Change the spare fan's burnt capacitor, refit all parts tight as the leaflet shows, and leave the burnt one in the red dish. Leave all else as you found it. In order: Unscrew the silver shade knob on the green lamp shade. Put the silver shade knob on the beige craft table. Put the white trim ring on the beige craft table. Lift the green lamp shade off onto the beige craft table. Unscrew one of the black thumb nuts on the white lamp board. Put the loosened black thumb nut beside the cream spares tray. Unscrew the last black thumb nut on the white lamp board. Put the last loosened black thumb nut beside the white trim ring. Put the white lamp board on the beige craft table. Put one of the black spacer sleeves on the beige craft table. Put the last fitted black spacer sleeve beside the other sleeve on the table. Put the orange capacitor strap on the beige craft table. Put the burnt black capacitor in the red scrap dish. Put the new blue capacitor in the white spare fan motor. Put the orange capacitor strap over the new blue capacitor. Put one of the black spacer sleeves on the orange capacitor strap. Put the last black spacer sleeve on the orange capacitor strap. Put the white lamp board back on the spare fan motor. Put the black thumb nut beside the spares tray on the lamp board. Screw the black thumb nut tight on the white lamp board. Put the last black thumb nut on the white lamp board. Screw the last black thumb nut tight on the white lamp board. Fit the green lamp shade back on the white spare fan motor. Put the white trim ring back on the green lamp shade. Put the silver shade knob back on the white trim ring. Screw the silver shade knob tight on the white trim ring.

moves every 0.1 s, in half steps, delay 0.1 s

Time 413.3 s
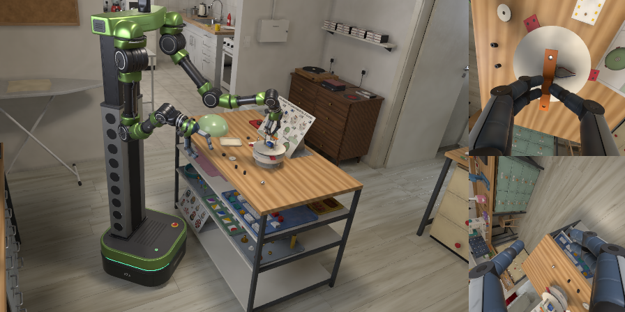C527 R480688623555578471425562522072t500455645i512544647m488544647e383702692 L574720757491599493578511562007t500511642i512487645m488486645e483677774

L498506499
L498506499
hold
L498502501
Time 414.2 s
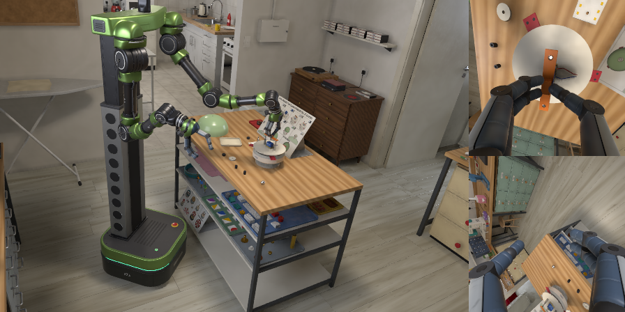C527 R480688623555578471425562522072t500455645i512544647m488544647e383702692 L574721757491599493578512562007t500511642i512487645m488486645e483677774

L498532501
L498536501
L498532501
L498528501t500477488i500524487m500522489
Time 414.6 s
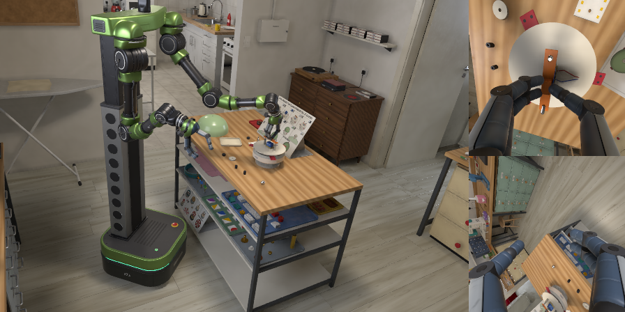C527 R480688623555578471425562522072t500455645i512544647m488544647e383702692 L574726757490599493578512562007t500511642i512487645m488486645e482678775

L500520500
L498514501
hold
hold
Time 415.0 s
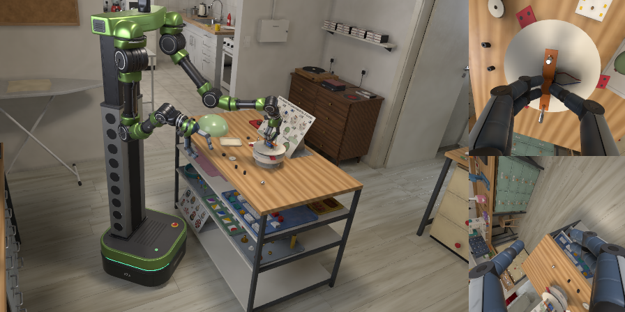C527 R480688623555578471425562522072t500455645i512544647m488544647e383702692 L574730757490599493578512562007t500511642i512487645m488486645e482678775

hold
Lt500488495i500513495m500511496
Lt500499500i500501500m500501500
Lt500501500i500499500m500499500
Lt500502500i500497500m500497500
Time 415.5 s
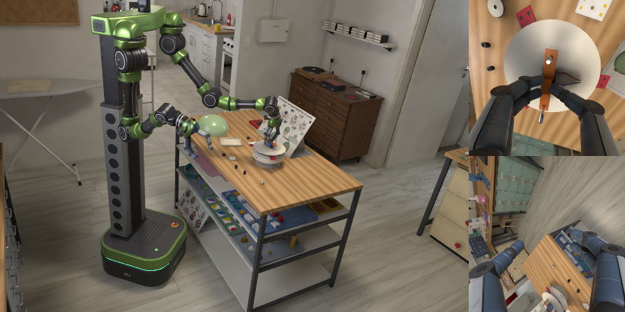C527 R480688623555578471425562522072t500455645i512544647m488544647e383702692 L574730757491599493578512562010t500513643i512486645m488485645e482678775

Lt500503500i500497500m500497500
hold
hold
Lt500504501i500496500m500497500
Lt500505502i500496501m500496501
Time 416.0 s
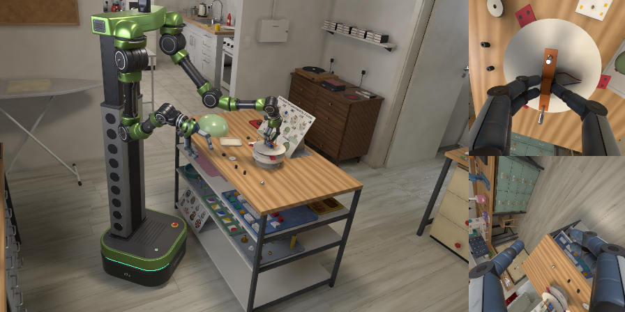C527 R480688623555578471425562522072t500455645i512544647m488544647e383702692 L574730757491599493578512562016t500516643i512483645m488482645e482678775

Lt500506502i500496501
L499492502i500497501m500497501
L499484502t500503501
L494464502
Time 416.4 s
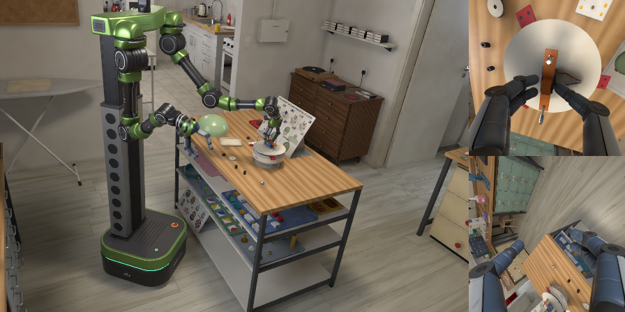C527 R480688623555578471425562522072t500455645i512544647m488544647e383702692 L574730757491599493578512562025t500522645i512479646m488479646e482678775

L487440497500498500500
L458436482500494500500
L417452458502490499500
L377486439502486499500
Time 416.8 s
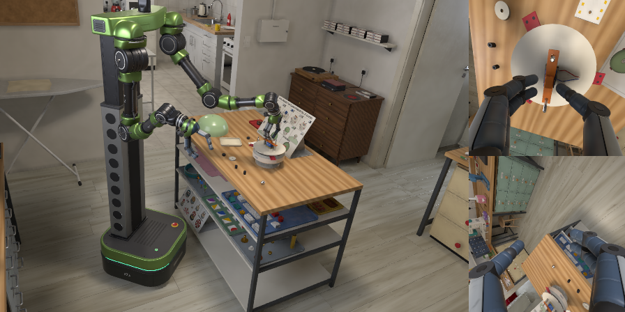C527 R480688623555578471425562522072t500455645i512544647m488544647e383702692 L572723757491599493577511563028t500523645i512478646m488478646e481679774

L357516428503482497500
L352548425501482498500
L361574427502482499500
L373600434502484499500
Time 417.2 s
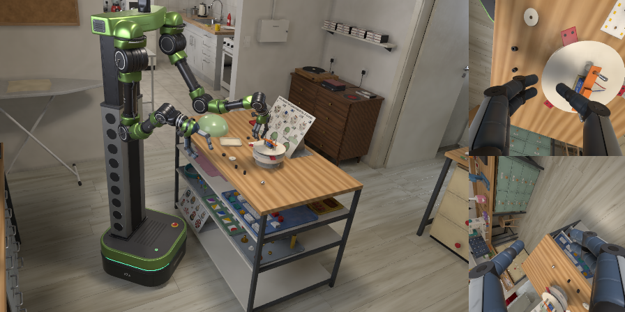C527 R480688623555578471425562522072t500455645i512544647m488544647e383702692 L552723746493600493572509569028t500523645i512478646m488478646e467688772

L385618441502484499500
L405620454502488499500
L429606467502492499500
L451584478500494500500
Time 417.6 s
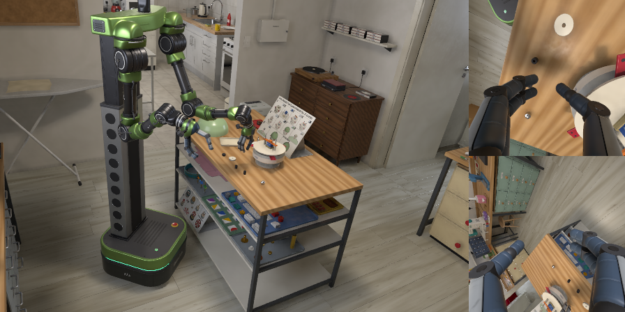C527 R480688622555578471425562522072t500455645i512544647m488544647e383702692 L534740736494600494566508575028t500523645i512478646m488478646e453695772

L465568484
L474554488500496500500
L481540492
L486528495
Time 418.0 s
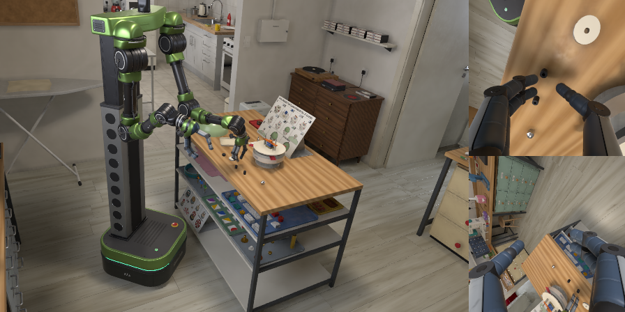C527 R480688622555578471425562522072t500455645i512544647m488544647e383702692 L527752733495600494563508577028t500523645i512478646m488478646e448697773

L489518497
hold
hold
hold
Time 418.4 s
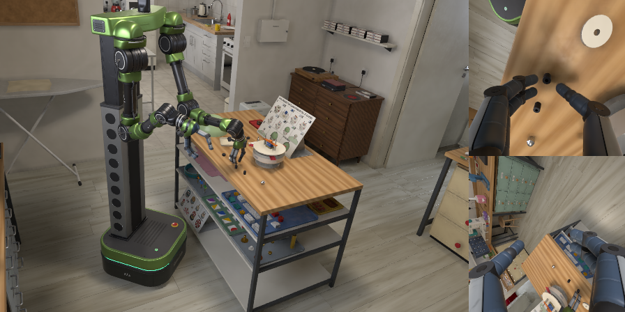C527 R480688622555578471425562522072t500455645i512544647m488544647e383702692 L526756732495600495563507577028t500523645i512478646m488478646e448697773

L498500501
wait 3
L499512504
L502524506498500499500
L502532506
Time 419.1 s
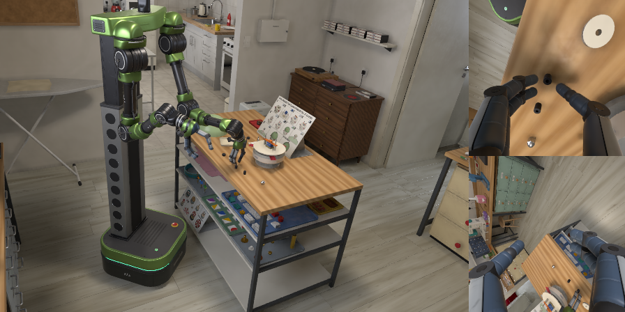C527 R480688622555578471425562522072t500455645i512544647m488544647e383702692 L525757732495600495563507577028t500523645i512478646m488478646e447697773

L501530504
L499524502
L498518501
hold
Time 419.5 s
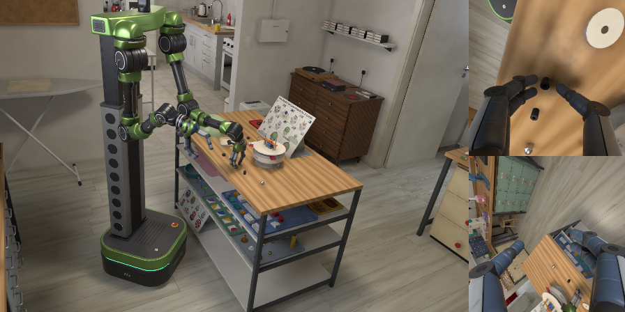C527 R480688623555578471425562522072t500455645i512544647m488544647e383702692 L526762732495600494563508577028t500523645i512478646m488478646e447697773

L498506501
hold
hold
hold
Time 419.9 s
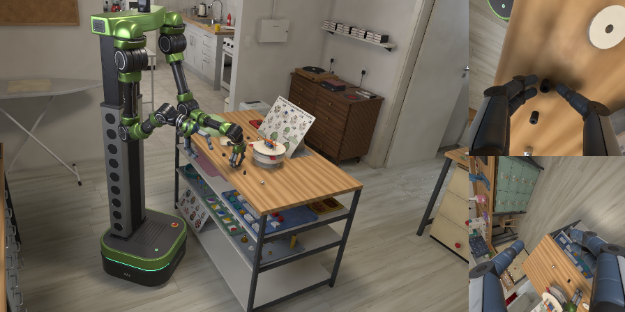C527 R480688622555578471425562522072t500455645i512544647m488544647e383702692 L526763732495600494563508577028t500523645i512478646m488478646e448697773

Lt500496500i500504500m500504500
Lt500489500i500511500m500511500
Lt500497500i500502500m500502500
Lt500498500i500502500m500502500
Lt500499500i500501500m500501500
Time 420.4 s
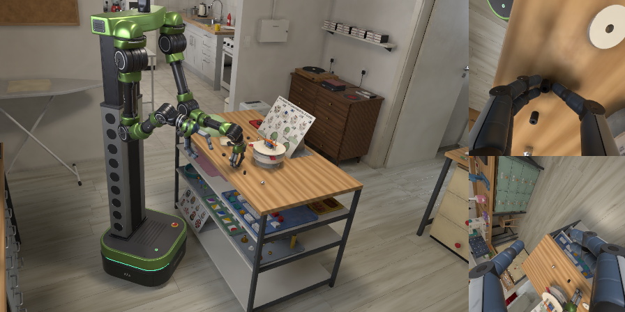C527 R480688622555578471425562522072t500455645i512544647m488544647e383702692 L526763732495600494563508577015t500516645i512484647m488484647e448697773

Lt500495499i500505499m500504499
Lt500497500i500503500m500503500
Lt500497500i500504500m500504500
Lt500498500i500502500m500502500
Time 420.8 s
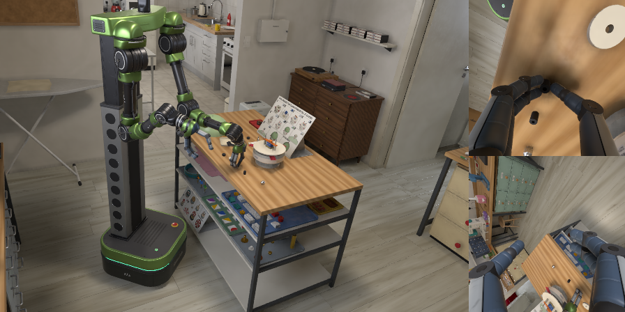C527 R480688622555578471425562522072t500455645i512544647m488544647e383702692 L526763732495600494563508577010t500514645i512486646m488486646e448697773

Lt500498500i500502500m500502500
Lt500498499
Lt500495498i500504499m500504499
L499496502t500494497i500505498m500504498
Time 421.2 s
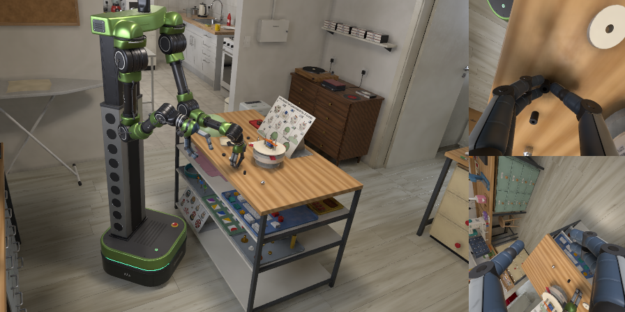C527 R480688622555578471425562522072t500455645i512544647m488544647e383702692 L526763732495600494563508577008t500513645i512487647m488487646e448697773

L499490502t500494498i500506498m500505498
L499478502
L509452510
L522424519
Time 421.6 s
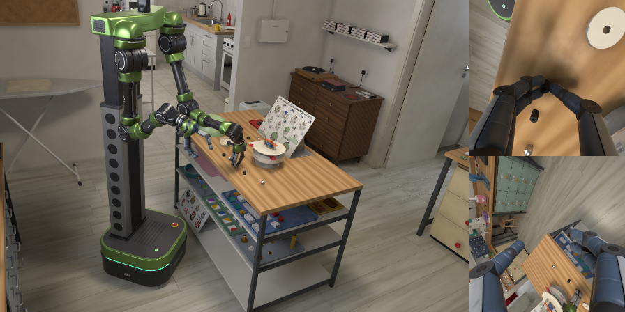C527 R480688622555578471425562522072t500455645i512544647m488544647e383702692 L526761732495600494563508577006t500512645i512488646m488488646e447697773

L543396536t500494498i500506498
L559378551m500505499
L574370563t500493497m500506498
L585372573i500507497
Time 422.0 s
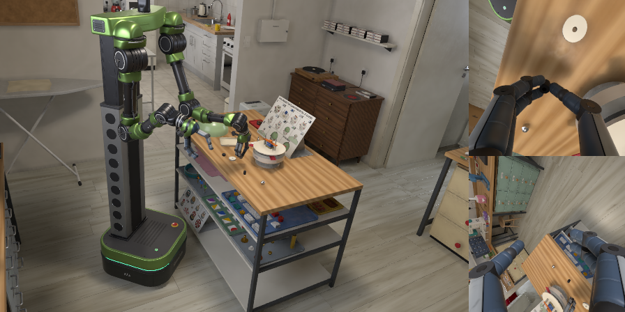C527 R480688622556578471425562522072t500455645i512544647m488544647e383702692 L533746738495600493563508577006t500511645i512489646m488488646e450696774

L593378581
L599384586t500493497
L602390589
L602396589
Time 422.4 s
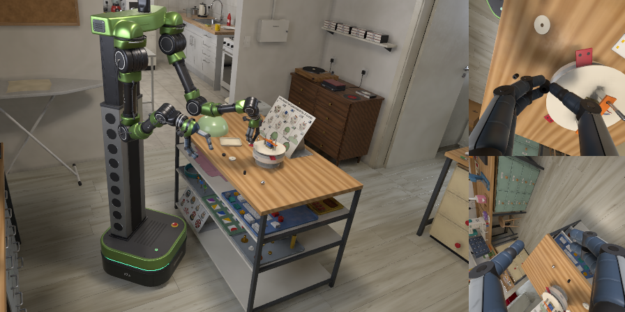C527 R480688622556578471425562522072t500455645i512544647m488544647e383702692 L548727750495600493563508577005t500511644i512489646m488489646e461692774

L600414592
L595436587
L569470565
L539496537i500505498m500507497
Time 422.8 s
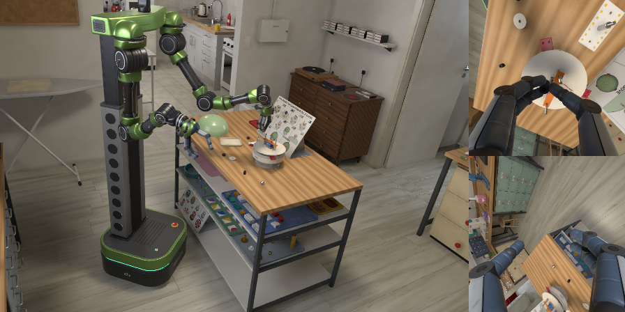C527 R480688623555578471425562522072t500455645i512544647m488544647e383702692 L564714764495600493563508577004t500511644i512490645m488488646e474684776

L514512515
L503516505
L499514502
L498510501
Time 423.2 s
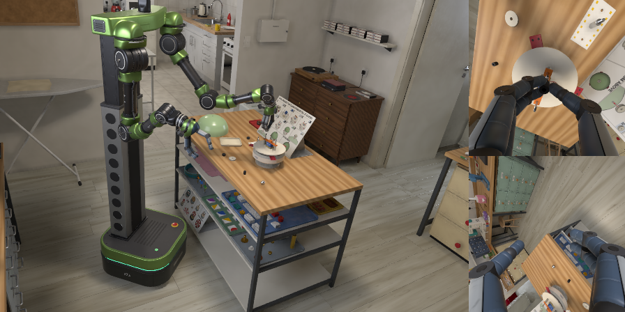C527 R480688623555578471425562522072t500455645i512544647m488544647e383702692 L567715767495600494563508577004t500511644i512491645m488488646e478682778

L498508501
hold
hold
hold
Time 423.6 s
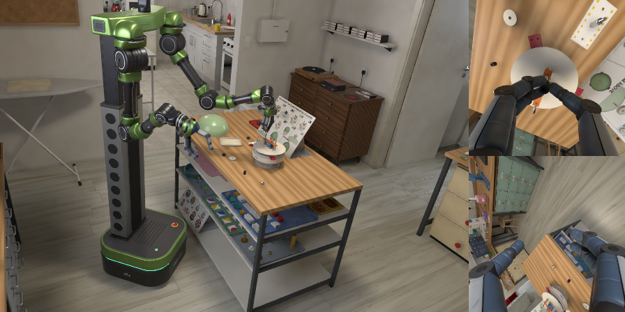C527 R480688623555578471425562522072t500455645i512544647m488544647e383702692 L567717767495600494563508577004t500511644i512491645m488488646e477683778

hold
L499500502502500499500
L499502502501500498500i500503499m500508497
L499504502503500497500
L497506503
hold
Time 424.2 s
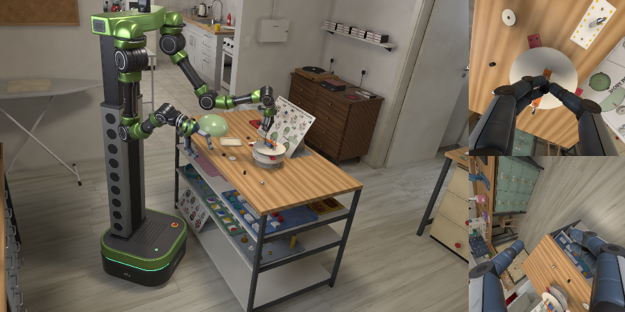C527 R480688623555578471425562522072t500455645i512544647m488544647e383702692 L567717767496600494563507577004t500511644i512490645m488488646e477683778

Lt500496499i500501500m500506498
L498500501
hold
hold
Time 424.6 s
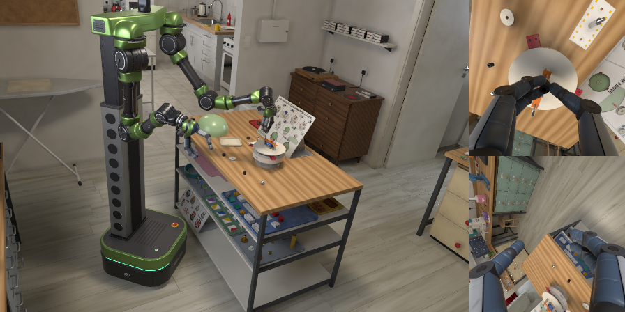C527 R480688623555578471425562522072t500455645i512544647m488544647e383702692 L567718767497600495563506577005t500511645i512490646m488488646e477683778

L498502501
L498504501
L496506501
L496506501t500497499
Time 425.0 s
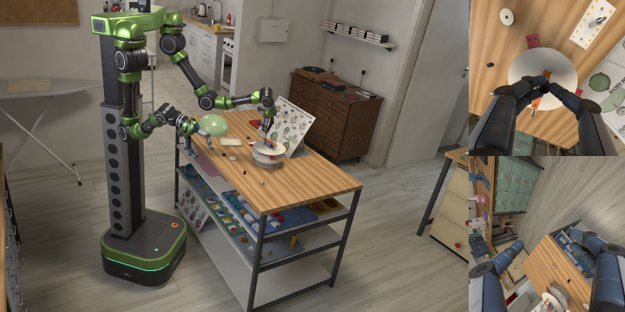C527 R480688623555578471425562522072t500455645i512544647m488544647e383702692 L567719767497600495563506577005t500511645i512490646m488488646e476683778

L496506501
L498506501
Li500501500
hold
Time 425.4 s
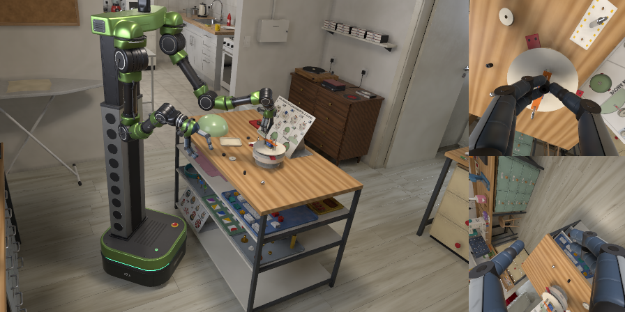C527 R480688623555578471425562522072t500455645i512544647m488544647e383702692 L567720767497600495563506577005t500511645i512490646m488488646e476684778

L498500501
Lm500505498
Lt500497499
hold
L498500501
L498510501i500500499
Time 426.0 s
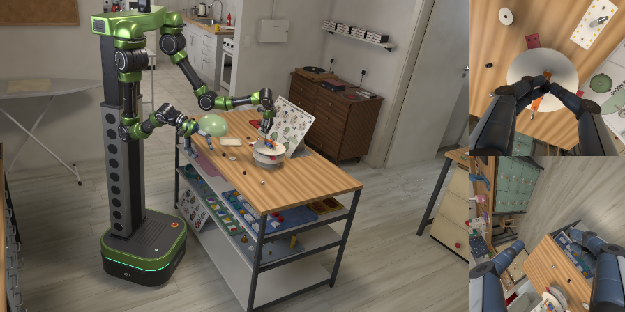C527 R480688623555578471425562522072t500455645i512544647m488544647e383702692 L567720767497600495563506577005t500511645i512490646m488488646e476684778

L498520501t500498499
L498528501
L498530501t500497499
L497528503t500495498i500501500m500506497
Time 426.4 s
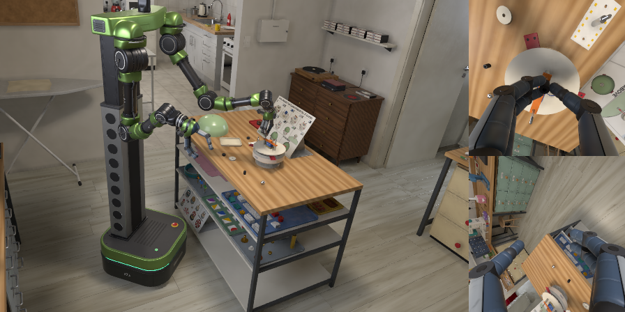C527 R480688623555578471425562522072t500455645i512544647m488544647e383702692 L567723767497600495563506577006t500512645i512490645m488488646e476684778

L497524503
L499518502
L498512501
hold
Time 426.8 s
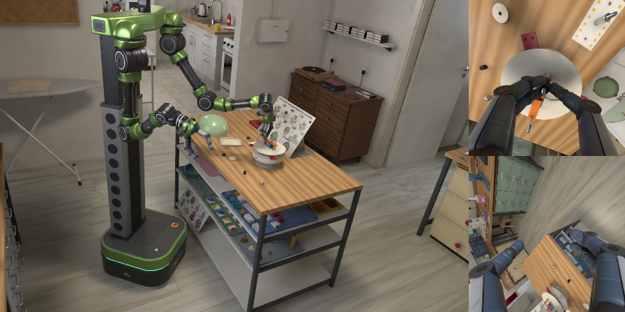C527 R480688623555578471425562522072t500455645i512544647m488544647e383702692 L567727767497600495563506577005t500511645i512490646m488488646e475684778

hold
hold
hold
Lt500498499m500503499
Lt500501500i500501500m500501500
